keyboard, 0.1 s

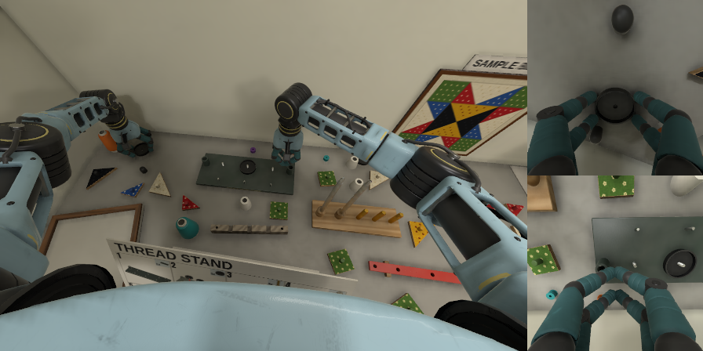R 70 541 389, 0 100 0, -99 0 12, 0, tips 18 -6 130, 19 5 130, -19 6 131, -19 -5 131. L -459 605 482, -3 100 7, -91 0 -41, 48, tips 19 32 131, 19 -32 131, -19 -32 131, -19 32 131. Base. Head 5 59. Camera 621, 0 86 51, 100 0 0

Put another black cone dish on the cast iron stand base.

L> d1 s2 k1
